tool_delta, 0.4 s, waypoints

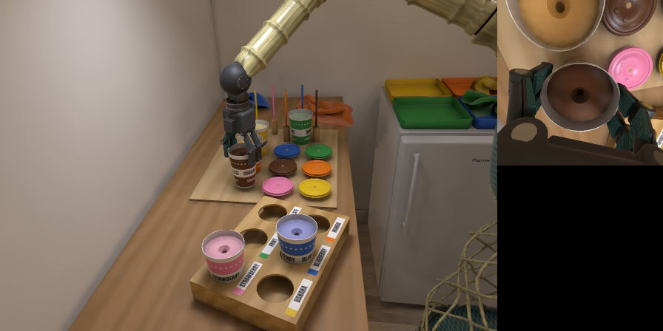R -59 517 974, 0 100 0, 76 0 -65, 84. Camera 1438, -4 49 87, 100 8 0

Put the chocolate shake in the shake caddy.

R501500443500500501495
